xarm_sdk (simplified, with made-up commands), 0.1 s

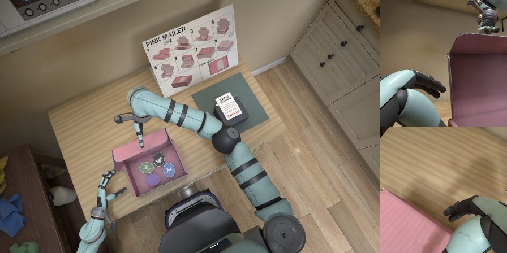R 509 28 1109, -69 33 -64, 67 -2 -74, 81, tips 13 -10 103, 18 89 104, 3 90 105. L 424 186 993, 33 -81 -49, -85 -4 -52, 73, tips 12 4 105, 18 -82 106, 3 -82 105. Base. Camera 262 -54 1940, 24 -12 -96, -45 -89 0
right.set_servo_cartesian([508.8, 27.8, 1109.2, -131.0, -12.1, 74.8])
right.set_gripper_position(850)
right.move_thumb(13.3, -10.2, 103.0)
right.move_index(18.0, 89.0, 104.0)
right.move_middle(3.4, 89.8, 105.3)
left.set_servo_cartesian([424.5, 186.0, 993.4, -132.8, -44.5, -124.6])
left.set_gripper_position(772)
left.move_thumb(12.4, 3.7, 104.8)
left.move_index(17.8, -81.9, 105.7)
left.move_middle(3.2, -82.3, 105.4)
base.move(0.0, 0.0, 0.0)

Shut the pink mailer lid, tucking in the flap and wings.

right.set_servo_cartesian([508.6, 28.0, 1109.5, -131.0, -12.1, 74.8])
right.move_thumb(13.2, -10.2, 103.0)
right.move_index(18.1, 89.0, 104.0)
right.move_middle(3.5, 90.1, 105.1)
left.set_servo_cartesian([425.1, 183.9, 992.7, -132.8, -44.5, -124.6])
left.set_gripper_position(771)
left.move_thumb(12.4, 3.6, 104.9)
left.move_middle(3.3, -82.5, 105.4)
base.move(0.0, 0.1, 0.0)
